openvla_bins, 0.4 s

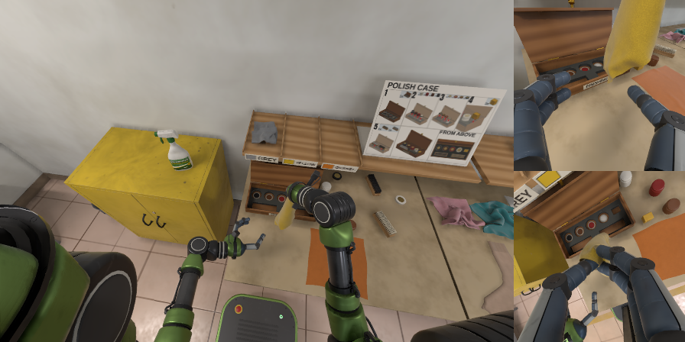R 145 88 713, 11 15 98, 85 49 -17, 0, tips 0 -6 147, 12 4 147, -12 3 147. L -12 240 843, 66 -37 66, 72 56 -41, 73, tips 0 46 145, 12 -44 147, -12 -44 146. Base. Camera 1811, 0 -60 -80

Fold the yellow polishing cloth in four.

127 128 130 112 137 175 0 128 128 128 128 128 128 128 128 128 128 128 128 128 128 128 148 128 128 128 128 128 128 128 128 128 128 128 128
